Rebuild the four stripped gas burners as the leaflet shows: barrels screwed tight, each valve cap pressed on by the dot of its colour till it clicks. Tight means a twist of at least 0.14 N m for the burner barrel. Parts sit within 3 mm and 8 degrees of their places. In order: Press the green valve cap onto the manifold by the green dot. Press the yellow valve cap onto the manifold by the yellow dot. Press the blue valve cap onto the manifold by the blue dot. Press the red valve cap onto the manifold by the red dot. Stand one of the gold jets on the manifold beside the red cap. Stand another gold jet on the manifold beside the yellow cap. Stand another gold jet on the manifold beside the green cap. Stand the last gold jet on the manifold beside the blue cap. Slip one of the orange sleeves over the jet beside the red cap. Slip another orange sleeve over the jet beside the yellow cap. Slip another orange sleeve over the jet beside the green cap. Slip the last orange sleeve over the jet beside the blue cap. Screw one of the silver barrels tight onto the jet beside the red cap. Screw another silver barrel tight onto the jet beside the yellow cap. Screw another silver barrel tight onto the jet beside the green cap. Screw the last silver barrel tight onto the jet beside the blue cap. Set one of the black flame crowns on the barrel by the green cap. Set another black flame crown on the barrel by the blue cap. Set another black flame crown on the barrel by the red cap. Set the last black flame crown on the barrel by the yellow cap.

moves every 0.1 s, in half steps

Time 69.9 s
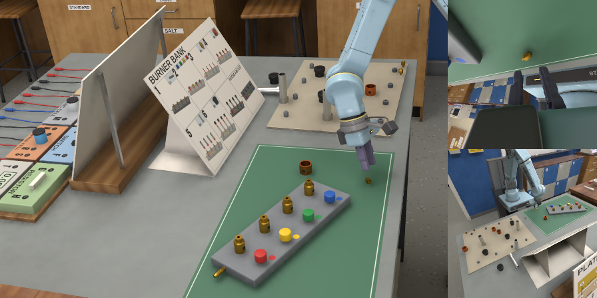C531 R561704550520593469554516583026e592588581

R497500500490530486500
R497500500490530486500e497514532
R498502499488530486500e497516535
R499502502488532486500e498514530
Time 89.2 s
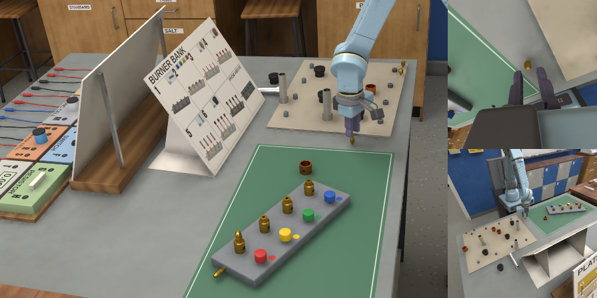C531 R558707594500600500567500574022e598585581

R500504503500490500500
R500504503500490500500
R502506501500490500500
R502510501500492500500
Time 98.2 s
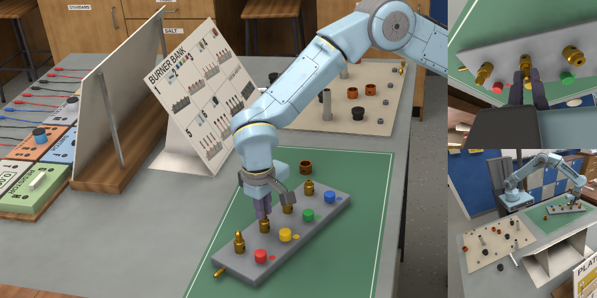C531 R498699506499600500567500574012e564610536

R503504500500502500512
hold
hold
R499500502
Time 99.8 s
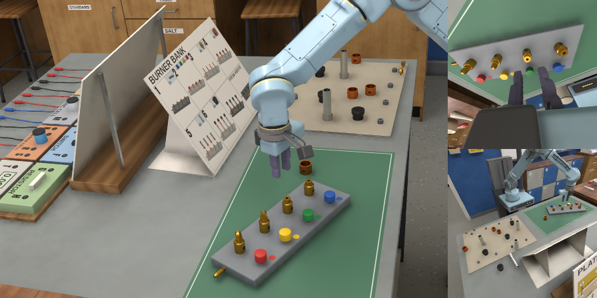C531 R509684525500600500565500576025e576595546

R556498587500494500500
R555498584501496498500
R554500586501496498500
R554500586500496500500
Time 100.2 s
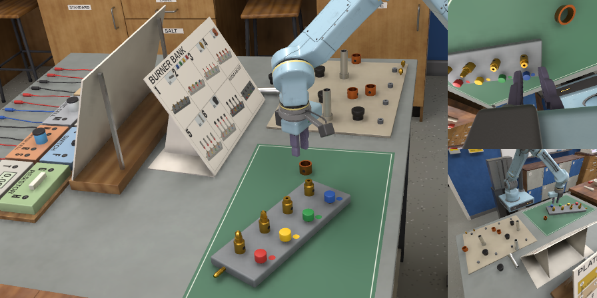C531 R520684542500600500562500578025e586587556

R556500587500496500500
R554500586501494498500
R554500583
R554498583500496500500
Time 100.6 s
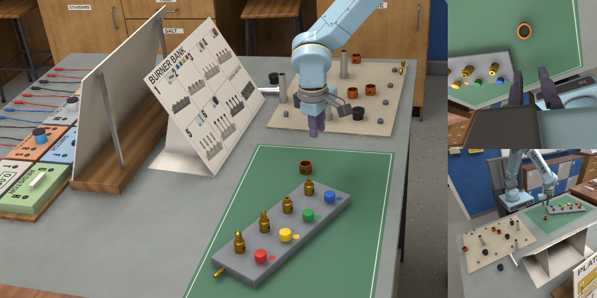C531 R534684563500600500559500581025e596582564

R555498584500496500500
R553500585500496500500
R551500583500494500500
R553502585
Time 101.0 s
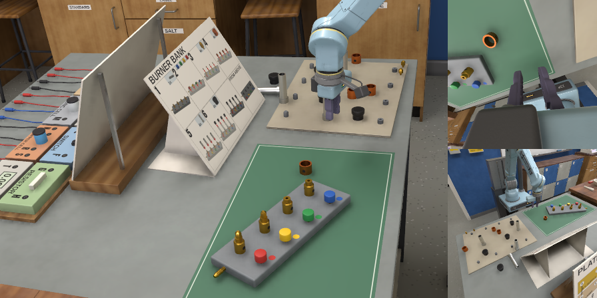C531 R544684579500600500556500583025e604579571

R554502583501496498500
R554502586501496498500
R553500585500496500500
R553498587500496500500
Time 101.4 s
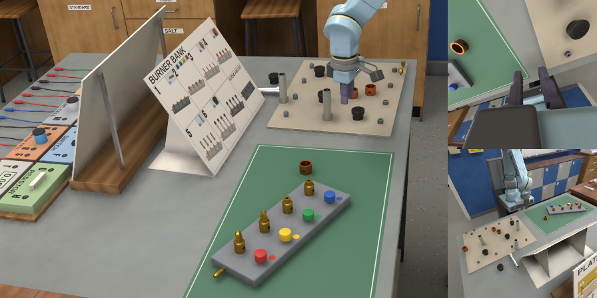C531 R556684598500600500554500584025e611577577

R553498585500496500500
R555498584500496500500e530500534
R555498581501496498500e530502534
R553500585501494498500
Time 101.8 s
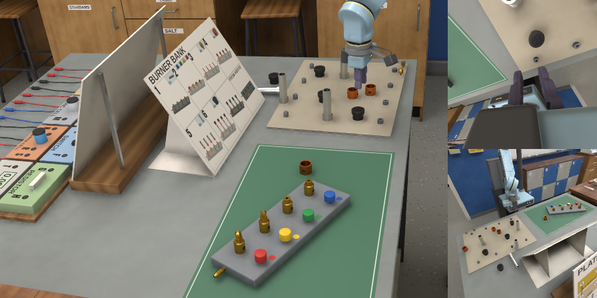C531 R569684618500600500550500586025e618577584

R550500585
R553500585500496500500
R555500581500496500500
R555502584502496501500
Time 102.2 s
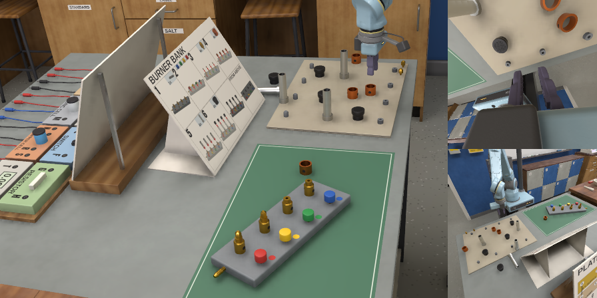C531 R581684637500600500547500588025e622579591

R554500586502496501500
R554500583500496500500
R555498584500496500500
R555498584500496500500
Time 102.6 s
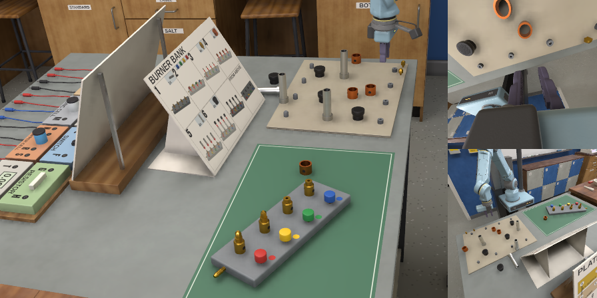C531 R593684656500600500544500590025e627582600

R553498585501496498500
R553500585501496498500
R554502586500494500500
R554510583
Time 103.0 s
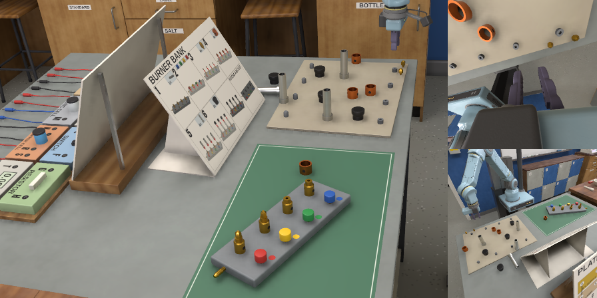C531 R605684674500600500541500591025e632588610

R550522578502496501500
R537546558
R522566535
R508568516
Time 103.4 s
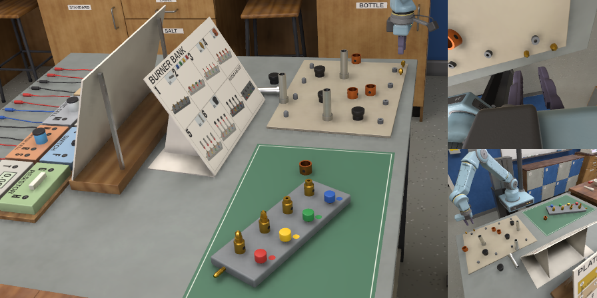C531 R612695685500600500539500592025e635597621

R502558504
R498544499
R498532499
R498516499
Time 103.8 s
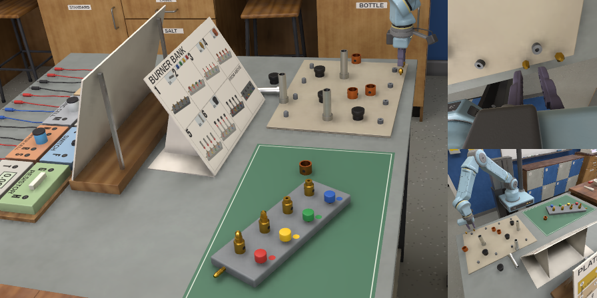C531 R612704685500600500540500592025e634601626

hold
hold
hold
R501508498500498500500
R500516497
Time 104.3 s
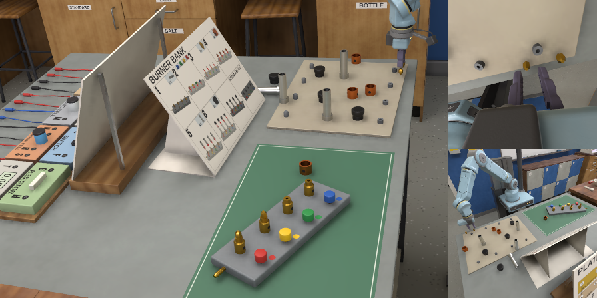C531 R612705685500600500539500592025e634602626

R498522499500498500500e505512511
R498520499
R500518500
R500514500
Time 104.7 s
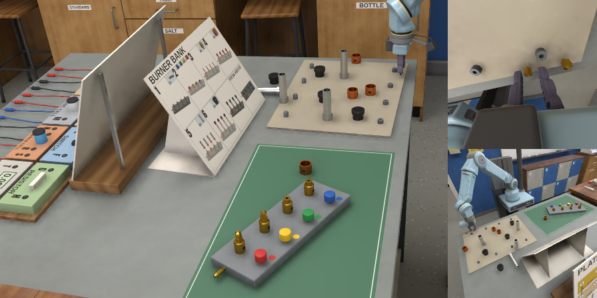C531 R612709685500600500538500592025e634604628

hold
hold
R500500500500500500482
hold
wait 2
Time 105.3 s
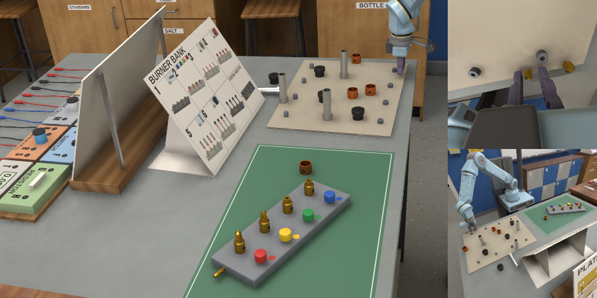C531 R611710685500600500538500592025e634605628

hold
hold
hold
hold
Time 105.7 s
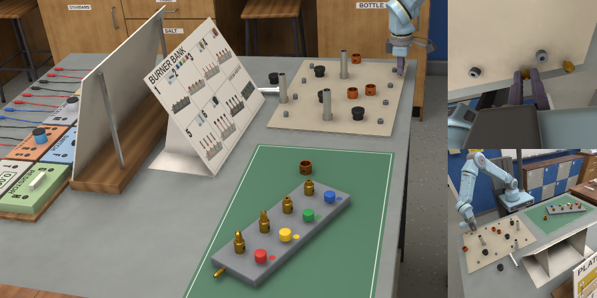C531 R611710685500600500538500592012e634605628

hold
hold
R500482500
R500464500
R500450500
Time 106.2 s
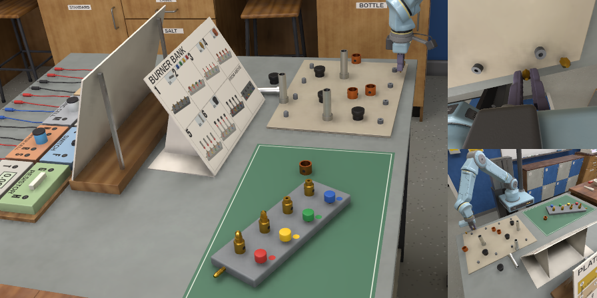C531 R611707685500600500538500592012e634602627

R499442502
R498430499
R495420494
R481420474498502499500
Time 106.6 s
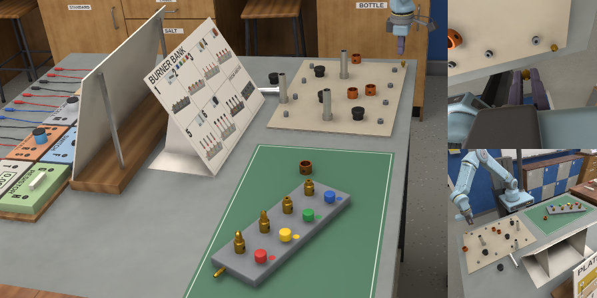C531 R611691685500600501538500592012e635596620

R467434449498504499500
R455462429500504500500
R449490417500504500500
R445502412500504500500
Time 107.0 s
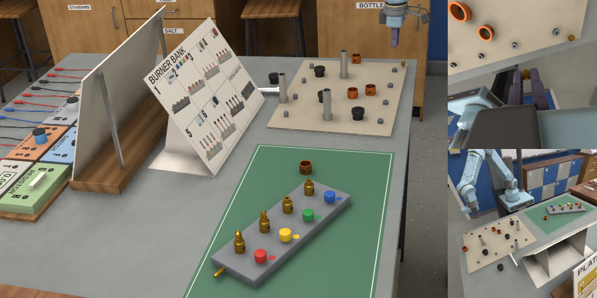C531 R602682670500600500541500591012e632587608

R446502410500506500500
R446500410500506500500
R445500412497506500500
R447498413497504500500
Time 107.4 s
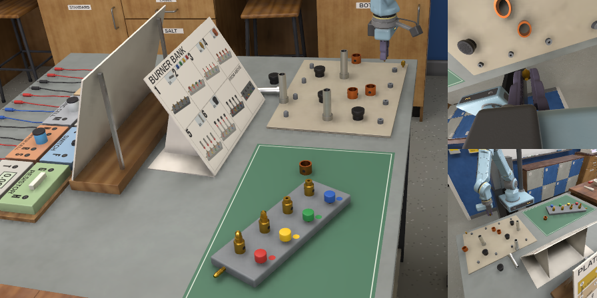C531 R592682653500600501545499590012e627581597

R449496414500504500500
R447496415500506500500
R447498415500506500500
R446500417500504500500
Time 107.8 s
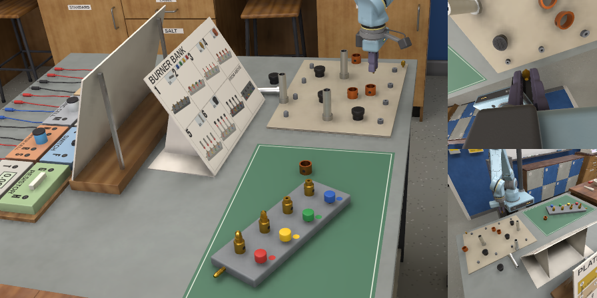C531 R579681632500600500549500587012e623578588

R446502417500504500500
R446502414498506499500e484494474
R445502412497506500500
R447500413499504502500
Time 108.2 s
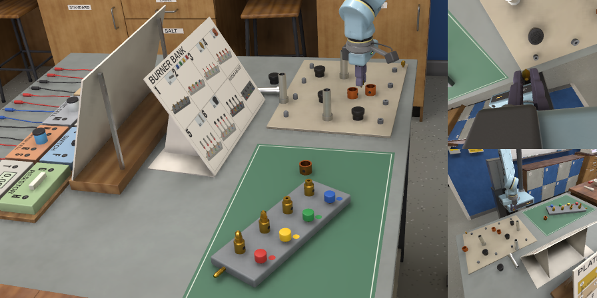C531 R567682613500600500552500585012e618576581

R446498410500504500500
R446498410500506500500
R447500413500506500500
R447498413500504500500
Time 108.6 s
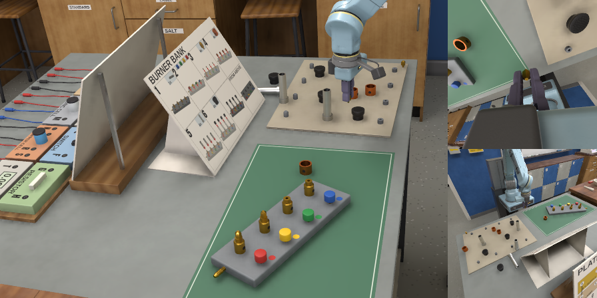C531 R555682593500600500556500583012e613576574

R445498412500504500500
R447500413499506502500
R446500414499506502500
R445500412500504500500
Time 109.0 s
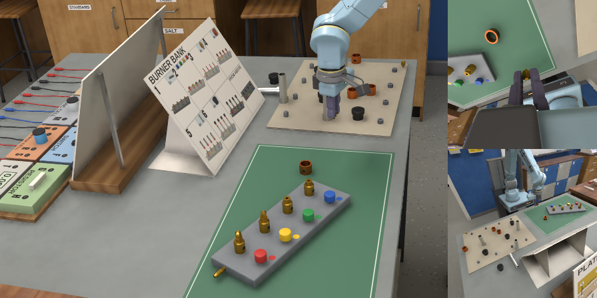C531 R543681574500600500559500581012e606578568

R445502412500504500500
R446502414500506500500
R446500414
R446500414499504502500
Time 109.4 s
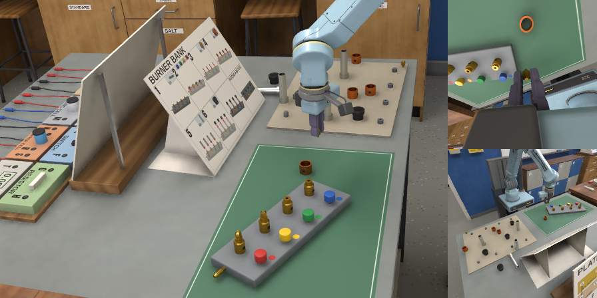C531 R531681555500600501562499579012e596582562

R447502415499506502500
R446500414500506500500e452528471
R443500415500504500500
R445502419499506502500
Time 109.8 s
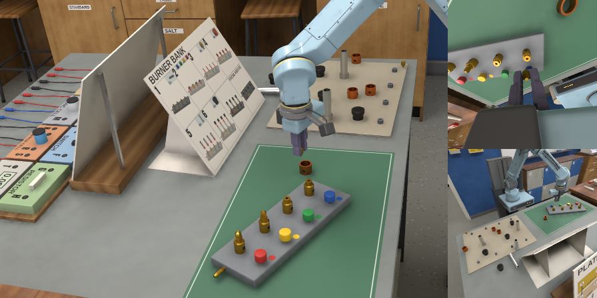C531 R519682536500600501565499576012e586587555

R453506422
R464522437500504500500
R474540457
R488548479
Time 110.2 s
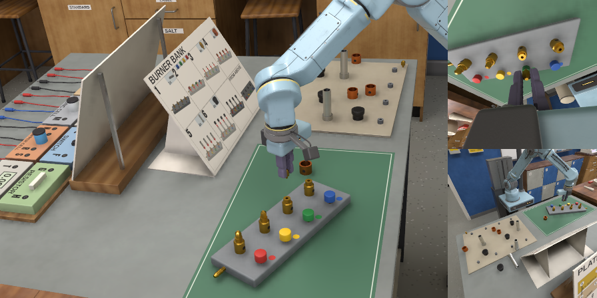C531 R511686522500600501567499574012e577595547

R497544493
R503534500
R502524501
R502512501
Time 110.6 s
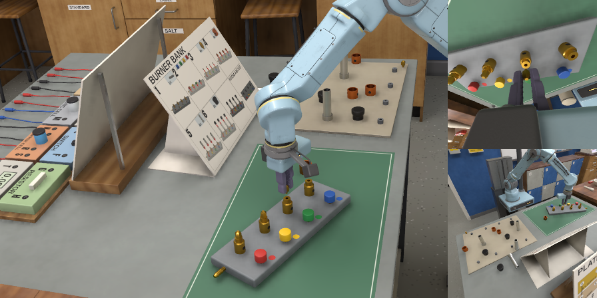C531 R511694521500600500567500574012e574598546

hold
hold
R500504500
R501506498
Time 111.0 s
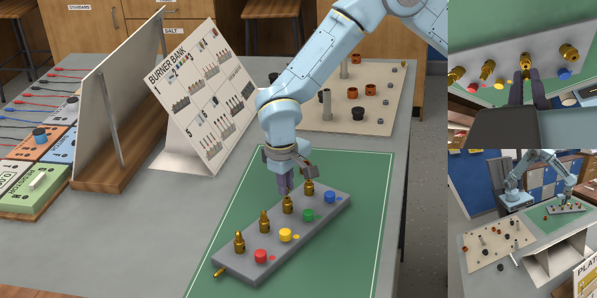C531 R511695521500600500567500574012e573598546

R501506498
R500506500
R500506500
R500506500
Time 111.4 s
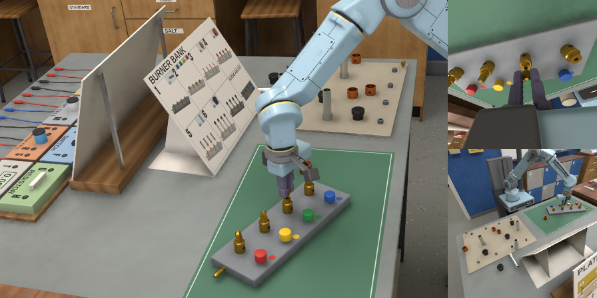C531 R511696521500600500567500574012e573599546

hold
hold
hold
R500502500
hold
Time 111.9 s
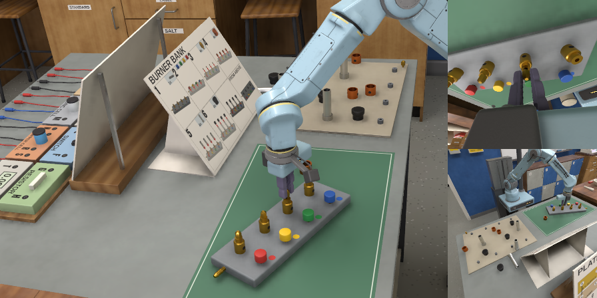C531 R511697521500600500567500574012e573599546

R498504499
hold
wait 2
R501502498
R501506498
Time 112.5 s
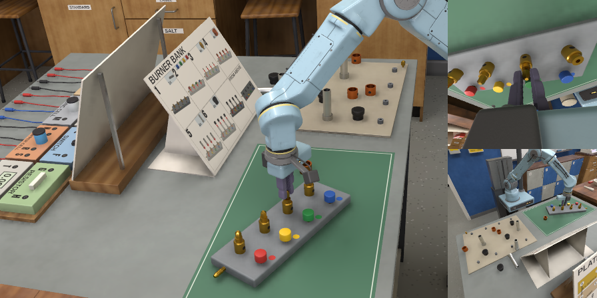C531 R511698521500600501567500574012e572599546

R500506497
R500506497
R500506497
R500506497
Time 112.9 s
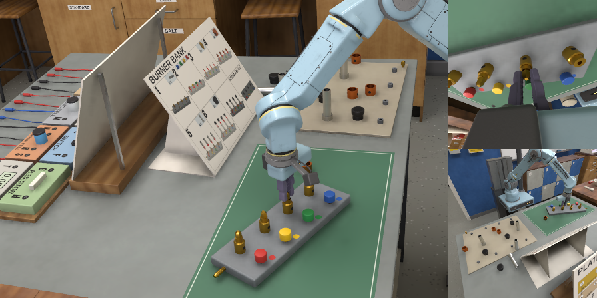C531 R511699521500600501567499574012e572600545

hold
hold
R500502497497500500514
R500502497497500500512
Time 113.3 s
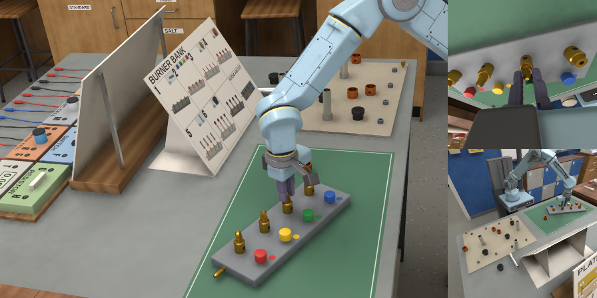C531 R511699521500600500567500574020e572600546

R500502500500500500500
hold
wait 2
R498498499
R498496496
